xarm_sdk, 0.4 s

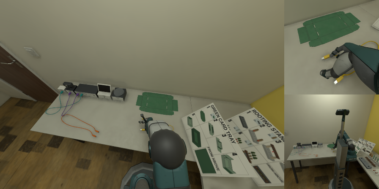R -117 552 53, -63 12 -76, 64 63 -44, 36, tips 22 10 124, 21 83 126, 5 40 64. Base. Head 100 54. Camera -73 244 878, -10 58 -81, 98 17 0
arm.set_servo_cartesian([-117.1, 552.2, 52.7, -150.2, -28.3, 119.0])
arm.set_gripper_position(321)
arm.move_thumb(22.1, 10.1, 124.1)
arm.move_index(21.1, 82.8, 125.8)
arm.move_middle(5.1, 39.8, 64.0)
base.move(0.0, 0.0, 0.0)
head.move(100.0, 54.1)

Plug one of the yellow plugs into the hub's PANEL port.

arm.set_servo_cartesian([-69.1, 560.4, 48.4, -173.0, -43.5, 139.4])
arm.set_gripper_position(319)
arm.move_thumb(22.0, 10.1, 124.1)
arm.move_index(21.1, 82.2, 126.0)
arm.move_middle(5.1, 39.9, 64.0)
